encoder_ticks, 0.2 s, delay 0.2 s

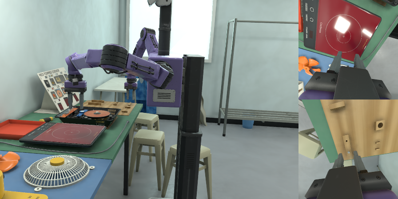R joints 163 42 -53 106 -6 -36 -125, 267 -610 48, 0 1 -100, 99 -10 0, 34. L joints 120 52 63 112 -45 -97 -2, 465 205 179, 0 1 -100, -100 -7 0, 41. Torso joints 734. Base. Camera 108 1468 510, 1 -98 -22, -100 -1 4
3898,2527,1441,3254,1976,1640,626,34,3412,2637,2762,3322,1538,941,2030,41,734,0,0,2048

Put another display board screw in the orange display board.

3877,2531,1450,3249,1990,1652,613,22,3411,2637,2762,3322,1538,942,2029,41,734,0,0,2048
